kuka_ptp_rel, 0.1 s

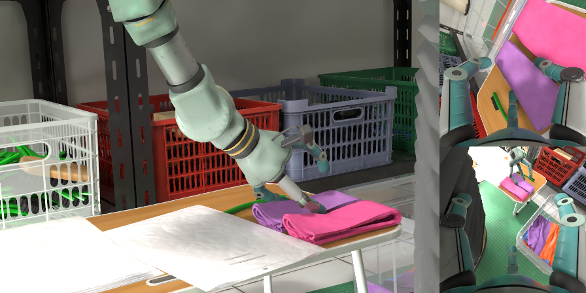R joints 10 42 -42 115 95 -48 66, 356 -53 455, 18 87 -46, 91 -32 -25, 142, tips 0 -82 147, 71 41 147, -71 41 147. L joints 47 53 -106 70 25 23 91, 487 315 305, 53 -55 -64, -84 -43 -33, 82, tips 0 49 146, 42 -24 147, -43 -25 147. Torso joints 30. Camera -608 178 594, 95 24 -19, 24 -97 -5

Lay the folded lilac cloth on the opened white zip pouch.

L: PTP_REL {A1 -0.34, A2 -0.31, A3 0.02, A4 -0.79, A5 -0.14, A6 0.61, A7 -0.19}
L: GRIP(71.8)
L: SET_thumb({thumb_x 0.0, thumb_y -2.8, thumb_z 0.0})
L: SET_index({index_x -2.1, index_y 1.1, index_z 0.0})
L: SET_middle({middle_x 2.2, middle_y 1.1, middle_z 0.0})
